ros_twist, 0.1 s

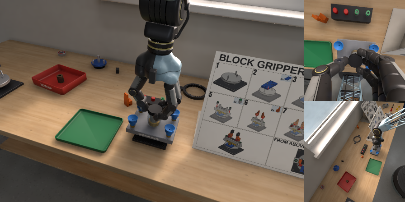R 699 2 121, 0 1 -100, 3 -100 -1, 38, tips 0 -28 176, 30 16 175, 0 32 179, -30 16 175. Camera 283 -93 473, 77 19 -61, 29 -96 6

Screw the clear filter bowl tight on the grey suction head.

twist: {linear: {x: 0.004, y: 0.005, z: 0.000}, angular: {x: 0.05, y: -0.03, z: -1.79}}
gripper: {position: 0.023}
thumb: {thumb_x: 0.000, thumb_y: 0.000, thumb_z: 0.000}
index: {index_x: 0.000, index_y: 0.000, index_z: 0.000}
middle: {middle_x: 0.000, middle_y: 0.000, middle_z: 0.000}
ring: {ring_x: 0.000, ring_y: 0.000, ring_z: 0.000}
